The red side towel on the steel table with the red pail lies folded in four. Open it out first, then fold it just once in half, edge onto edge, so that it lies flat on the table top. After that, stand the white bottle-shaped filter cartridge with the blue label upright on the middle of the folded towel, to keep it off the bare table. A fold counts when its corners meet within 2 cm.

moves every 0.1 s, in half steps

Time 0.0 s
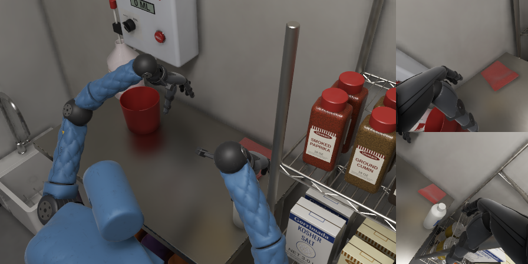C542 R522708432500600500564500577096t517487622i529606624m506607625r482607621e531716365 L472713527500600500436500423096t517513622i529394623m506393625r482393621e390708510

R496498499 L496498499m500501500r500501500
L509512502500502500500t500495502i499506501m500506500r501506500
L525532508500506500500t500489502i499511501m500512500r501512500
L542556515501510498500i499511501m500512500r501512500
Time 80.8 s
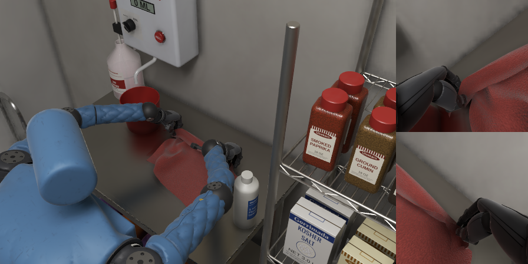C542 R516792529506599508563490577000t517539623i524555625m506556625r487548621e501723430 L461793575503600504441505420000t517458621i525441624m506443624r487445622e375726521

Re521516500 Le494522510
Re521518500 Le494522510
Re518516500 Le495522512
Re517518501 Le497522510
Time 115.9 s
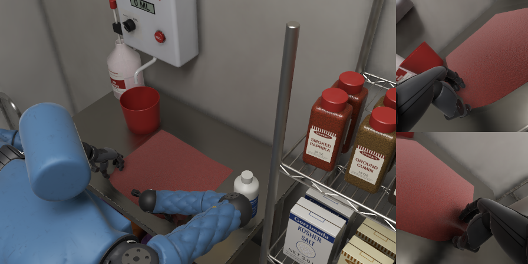C542 R467795472501600502571498570044t517519623i526578625m506581624r485578621e513720418 L402795524501600501435502424042t517480623i526423625m506419624r484420621e310726501

Rt500494500i500502500m500501500r500503500 Lt501488498i499509499m500507499r501508500
Rt500493501i500503501m500501501r500504500 Lt500500501m500506500r501509500
Rt500493501i500503500 Lt499505502r501508500
Rt500493501i500503500m500501501 Lt499505502i500502501r501506500
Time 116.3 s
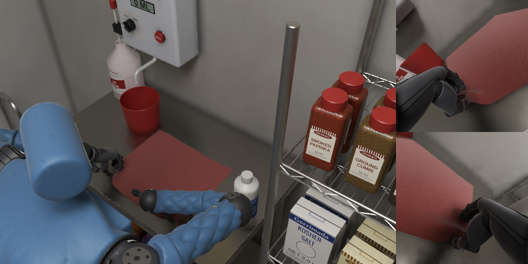C542 R468795472501600502571498570048t517517623i527580625m506581625r484581621e513719418 L403796524502600502435503424023t518468622i526430624m506428624r485431621e310726501

Rt500492501 Lm500502500r500505500
Rt500491500i500501500 Lt499506501
Rt500496500i500497500m500498500r500498500 Lt499506501m500500501r500501500
Rt500501500i500498500m500499500r500495500 Lt499510501i500496500m500497501r500495500
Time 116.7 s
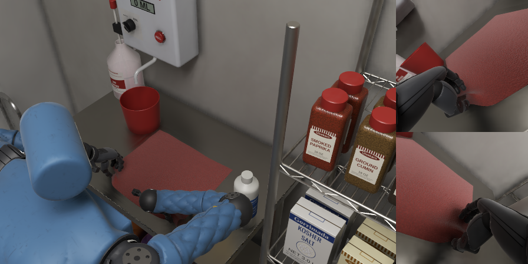C542 R468795472501600502571498570050t517515623i527581625m506581625r484581621e513719418 L403795524502600502435503424025t517471622i526430624m506429624r486434621e310726501

Rt500507500i500496500m500498500r501494500 Lt499513501i501492500m500493501r499489500
Rt500511500i500496500m500497500 Lt500514501i501491500m500492500r499489500
Rt500509500 Lt500515501i501492500m500493500r499491500
Rt500506500r500498500 Lt500514501i501494500m500494500
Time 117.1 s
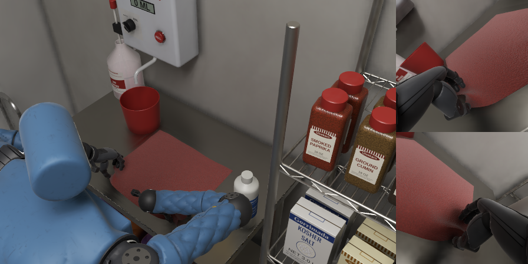C542 R467795472501600502571498570043t516518623i526577625m506579624r485576621e513719418 L402795524502600502435503424039t517478622i526422624m506422624r485423621e310726501

Rm500498500r500497500 Lt499514501
Rt501503500r500497500 Lt499514501m500497501
Lt499503501r500504500
Rt501501500r500501500 Lt500494500i500503500m500501500
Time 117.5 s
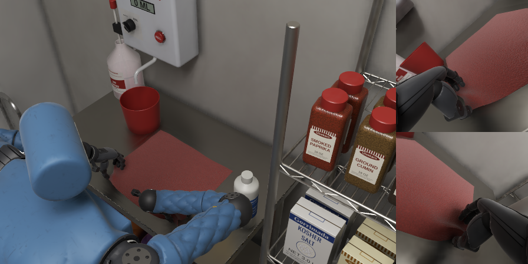C542 R467795472500600502571499570042t516519624i526576625m506577624r485573621e513719418 L403795524501600502435502424049t517484623i527419624m506419624r485421621e310726501

Rt500499500r500503500 Lt501485499i499508500m500504500
Rt500498500r500504500 Lt501478496i499512499m500506499
Rt500501500r500499500 Lt503470493i499515498m500508499
Rt501507500i500497500m500499500r500496500 Lt502476493i499513498m500508499r500503500
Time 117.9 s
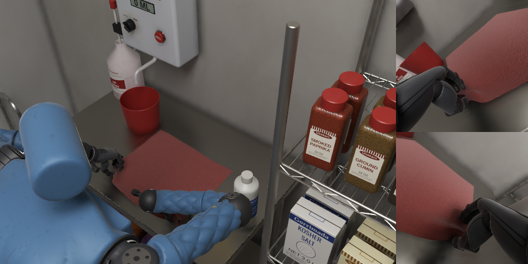C542 R467795472500600502571498570042t516518623i526576625m506576624r485575621e513719418 L403796524502600502435503424016t518461619i526430623m506426623r485425621e310726501

Rt501514498i499493499m500497499 Lt501491498i499508499m500506500r501506500
Rt502519497i499491499m500496500 Lt499503502i500503500r501507500
Rt501517497m500496500r500498500 Lt499509504m500501501r501507500
Rt501508499m500497500r500497500 Lt499509504i500499501
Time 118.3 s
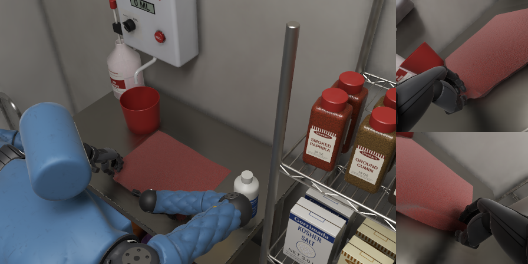C542 R468796472501600502571498570019t518534621i525568624m506572624r485571621e513720418 L403796524502600502435503424011t518460620i525435623m506431623r486433621e310726501

Rt500500501m500498500r500495500 Lt499507503i500498501r500503500
Rt500496502i500500501 Lt499506502r500502500
Rt499496502m500499501r500496500 Lr500502500
Rt499495501m500499501 Li500498501m500500501
Rt499497500i500499500m500498500r500497500
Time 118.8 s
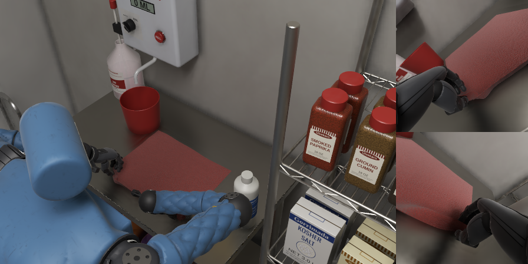C542 R468796472502600503571497570019t518533622i525567624m506570624r486565621e513720418 L403796524502600502435503424015t518464622i525434623m506431624r486436621e310726501

Rm500498500
Rt500499501m500498500
hold
Rt500501500i500499500 Lt500501501i500499501
R500506494t501509497i499493498m500496499r500499500 Lt501492498i500504500m500503500
Rt502519493i499488497m500493498 L495506496t502482493i499510497m500506498
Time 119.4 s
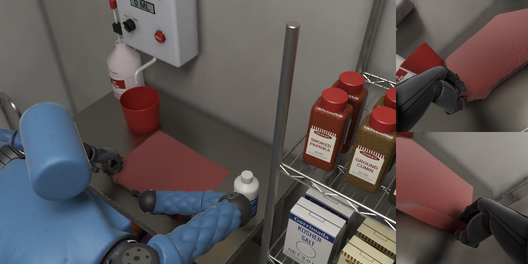C542 R468796472501600502571497570012t518536621i525563623m506567623r486563621e513720418 L403795524502600502435503424011t518462622i525436624m506433624r486436621e310726501

Rt502523491i499486496m500492498 Lt503475489i499514495m500509497r500501500
Ri499488496m500493498r500499500 Li499513496r500502500
Rt502517492i499488496m500493498r500498500 Lt502485493i499510497m500506499
Rt502515493i499489496m500493498r500497500 L498504496t502485493i499511497r500502500
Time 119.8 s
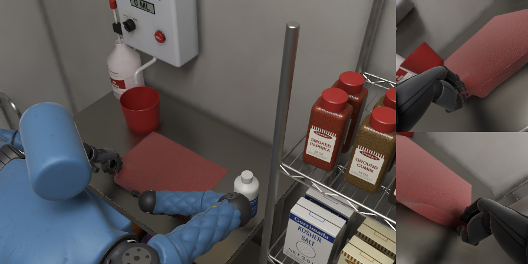C542 R467796472501600502571497570000t518545619i525559622m506563623r486561621e513720418 L402796524502600502435503424000t519455619i525439623m506437623r486438621e310726501

Lt502484493m500506499r500502500
Rt502515494 Lt502483492i499512496m500506498r500502500
Rt502516493i499489496m500493498r500498500 Li499513496m500507498r500502500
Rr500499500 Lr500502500
Ri499488496m500492498r500499500 Lt502483492
Rr500499500 Lt502482491
Ri499487496 Li499513495
Rt502517492m500492497r500499500 Lm500507497
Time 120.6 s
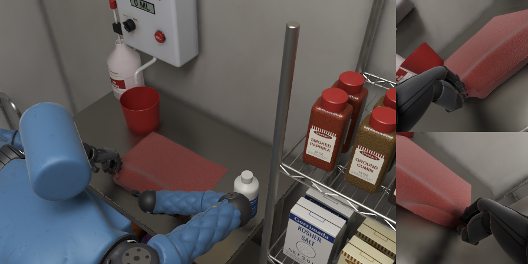C542 R467796472501600502571497570000t518545619i525558623m506562624r486558621e513720418 L402796524502600502435503424000t519455620i525440623m506438624r486441621e310726501

Rr500499500
Ri499487495m500492497
Rt502518492r500499500
hold
R501502496m500492497r500499500 L498502496
R501488496496502499500i499486495m500491497 L497488497
R501470498494504498500 L497470497
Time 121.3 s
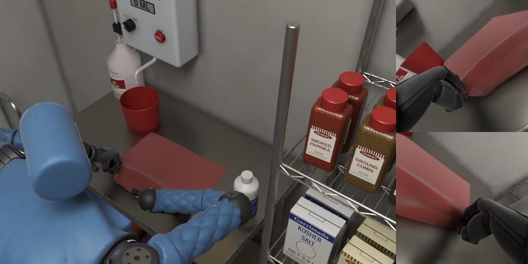C542 R468794472502600500572499570000t518545620i525558624m506561624r487557621e513719419 L402794524501600501435502424000t519455620i525439623m506439623r486441621e310725501

R497454500495504496500t502518491r500498500 L498452499499498502500i499514495r500501500
R496446499495504496500t502519491i499485494m500491497 L496446499m500506498
R496446499494506498500 L497446497499500502500t502481491
R498452499494506498500 L498450499
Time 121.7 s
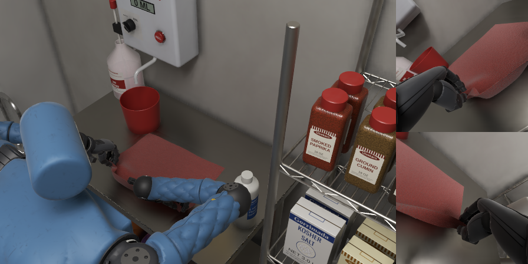C542 R467783472504600496574500567000t518545620i525558624m506560624r487556622e512713421 L401783524500600500435501424000t519454620i525439624m506439623r486442621e308719502

R498470499 L500470500499500502500i499515495m500506498
Rr500498499 Lr500501500
Lt502481490i499516494
Lt502480490m500507498
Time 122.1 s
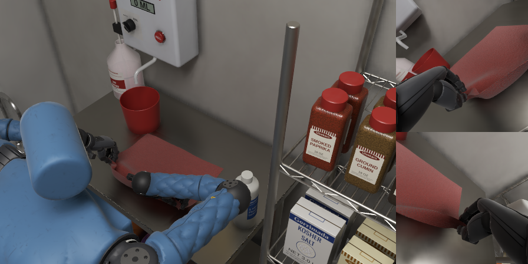C542 R467781472504600495575500566000t518545620i525558624m506560624r487556621e512711422 L401781525500600500435500424000t519454620i525439624m506439623r487443621e308717502

Rt502520491i499484494
hold
Rt502520490m500491496 Li499516494m500507497r500501500
R503500497m500490496
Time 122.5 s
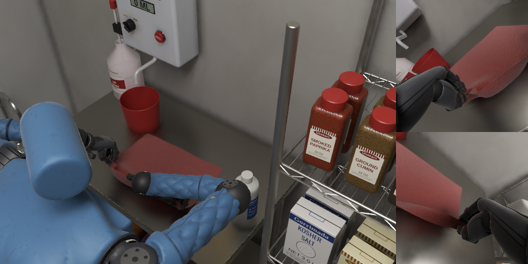C542 R467781472504600495575500566000t518545621i525558624m506560624r487556621e512711422 L401781525500600500435500424000t519454620i525439624m506440624r487443621e308717502

Rt502521489i499483493
hold
hold
Rr500498500
